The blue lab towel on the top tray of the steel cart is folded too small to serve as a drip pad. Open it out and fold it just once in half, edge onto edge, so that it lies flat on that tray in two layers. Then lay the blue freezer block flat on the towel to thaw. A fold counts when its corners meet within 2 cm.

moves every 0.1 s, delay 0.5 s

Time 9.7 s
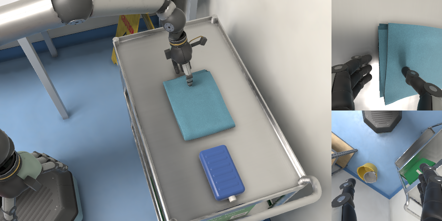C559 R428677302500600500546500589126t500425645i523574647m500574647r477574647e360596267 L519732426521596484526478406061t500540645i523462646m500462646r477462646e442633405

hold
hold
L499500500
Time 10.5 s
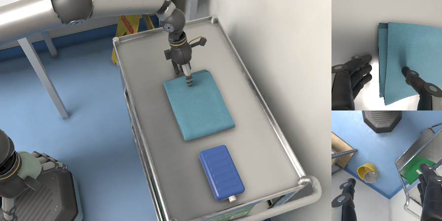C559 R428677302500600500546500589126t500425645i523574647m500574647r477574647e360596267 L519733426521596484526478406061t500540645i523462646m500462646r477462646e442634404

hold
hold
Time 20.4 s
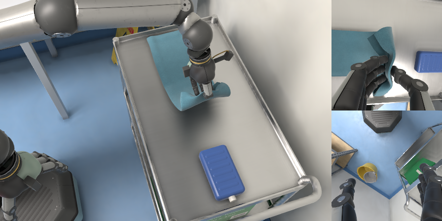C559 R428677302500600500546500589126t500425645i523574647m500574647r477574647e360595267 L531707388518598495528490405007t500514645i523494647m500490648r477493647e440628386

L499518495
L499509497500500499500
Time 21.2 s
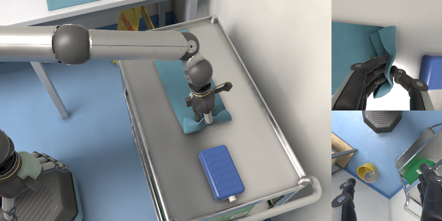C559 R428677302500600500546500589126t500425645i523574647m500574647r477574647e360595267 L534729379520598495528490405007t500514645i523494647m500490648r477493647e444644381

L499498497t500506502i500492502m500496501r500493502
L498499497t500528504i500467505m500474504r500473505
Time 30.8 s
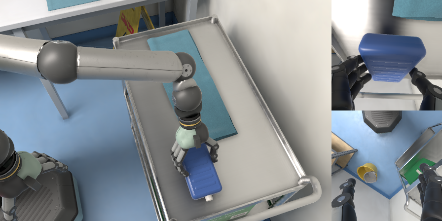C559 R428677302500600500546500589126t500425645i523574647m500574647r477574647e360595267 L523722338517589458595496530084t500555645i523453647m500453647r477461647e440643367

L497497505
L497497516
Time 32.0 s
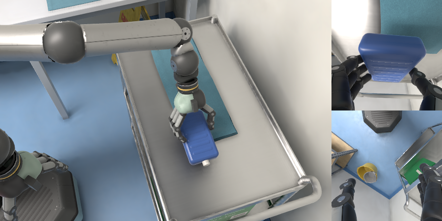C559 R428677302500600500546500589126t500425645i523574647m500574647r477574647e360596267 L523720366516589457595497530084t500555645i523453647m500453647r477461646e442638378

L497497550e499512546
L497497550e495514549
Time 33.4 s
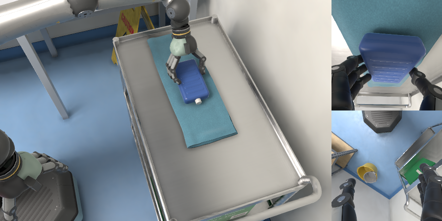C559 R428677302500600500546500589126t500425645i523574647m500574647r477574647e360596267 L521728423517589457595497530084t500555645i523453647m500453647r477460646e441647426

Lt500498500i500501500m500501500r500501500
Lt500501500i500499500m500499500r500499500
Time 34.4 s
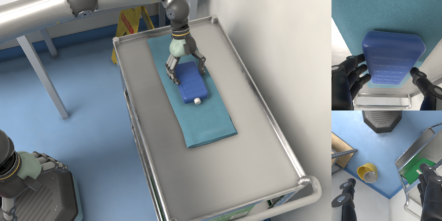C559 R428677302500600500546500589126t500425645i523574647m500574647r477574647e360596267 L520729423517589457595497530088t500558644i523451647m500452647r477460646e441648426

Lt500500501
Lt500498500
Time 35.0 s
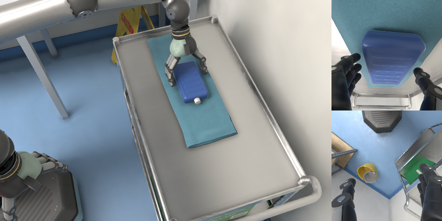C559 R428677302500600500546500589126t500425645i523574647m500574647r477574647e360596267 L521729423517589458595496530109t500565645i523438647m500439647r477437646e441648425

L495465496
L489461495e494466493
L483457493e490454489
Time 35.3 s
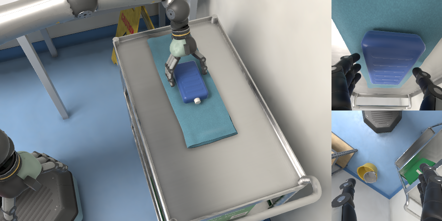C559 R428677302500600500546500589126t500425645i523574647m500574647r477574647e360596267 L520729423517589458595496530108t500564645i523438647m500439647r477437646e441648425

L480459492e489458489
L483468494e490471492
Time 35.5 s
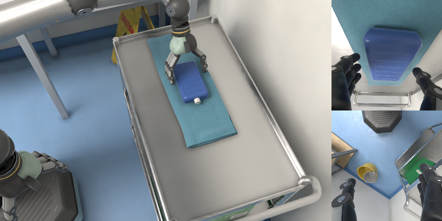C559 R428677302500600500546500589126t500425645i523574647m500574647r477574647e360596267 L520725423517589458595496530108t500564645i523438647m500439647r477438646e440645425

L489480496e493484498
hold
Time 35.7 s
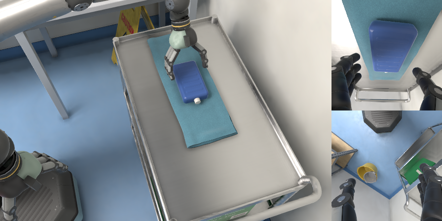C559 R428677302500600500546500589126t500425645i523574647m500574647r477574647e360596267 L519717422517589458595496530108t500564645i523438647m500439647r477438646e440640424

L498498499
L498499500
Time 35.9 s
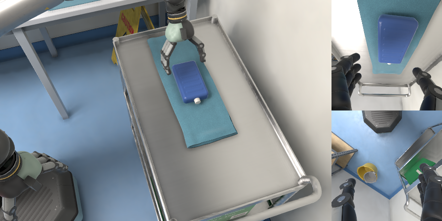C559 R428677302499600500546500589126t500425645i523574647m500574647r477574647e360596267 L516707421517589458595496530108t500564645i523438647m500439647r477438646e437629421

hold
hold
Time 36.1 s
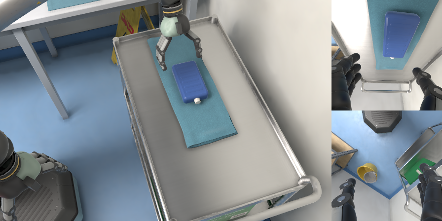C559 R428677302500600500546500589126t500425645i523574647m500574647r477574647e360596267 L512701420517589458595496530108t500564645i523438647m500439647r477438646e435621418

hold
L499499498
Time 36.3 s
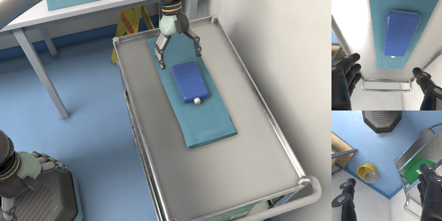C559 R428677302500600500546500589126t500425645i523574647m500574647r477574647e360596267 L512700420517589458595496530108t500564645i523438647m500439647r477438646e434619418

hold
hold
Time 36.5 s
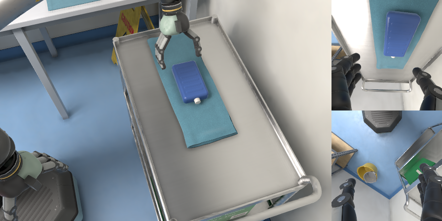C559 R428677302499600500546501589126t500425645i523574647m500574647r477574647e360596267 L512700420517589458595496530108t500564645i523438647m500439647r477438646e434619418

hold
hold
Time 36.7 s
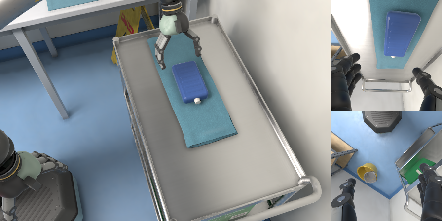C559 R428677302500600500546500589126t500425645i523574647m500574647r477574647e360596267 L512700420517589458595496530108t500564645i523438647m500439647r477438646e434619418

hold
hold
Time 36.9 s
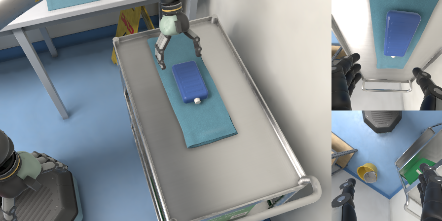C559 R428677302500600500546500589126t500425645i523574647m500574647r477574647e360596267 L512700420517589458595496530108t500564645i523438647m500439647r477438646e434619418

hold
hold
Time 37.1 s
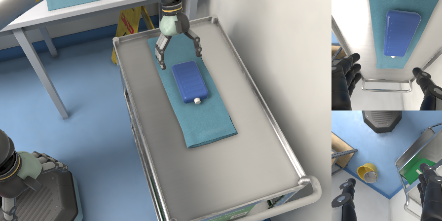C559 R428677302500600500546500589126t500425645i523574647m500574647r477574647e360596267 L512700420517589458595496530108t500564645i523438647m500439647r477438646e434619418

hold
hold
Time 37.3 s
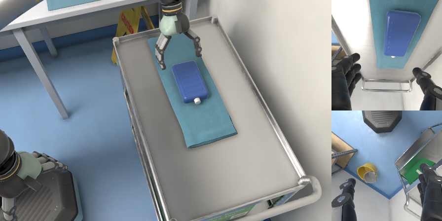C559 R428677302500600500546500589126t500425645i523574647m500574647r477574647e360596267 L512700420517589458595496530108t500564645i523438647m500439647r477438646e434619418

hold
hold
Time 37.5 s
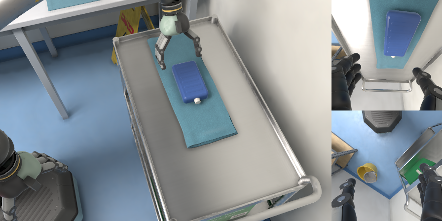C559 R428677302500600500546500589126t500425645i523574647m500574647r477574647e360596267 L512700420517589458595496530108t500564645i523438647m500439647r477438646e434619418

hold
hold
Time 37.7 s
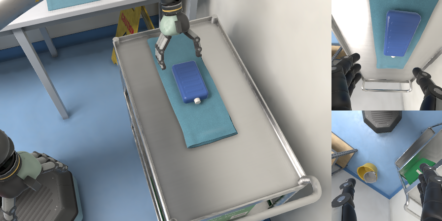C559 R428677302500600500546500589126t500425645i523574647m500574647r477574647e360596267 L512700420517589458595496530108t500564645i523438647m500439647r477438646e434619418

done
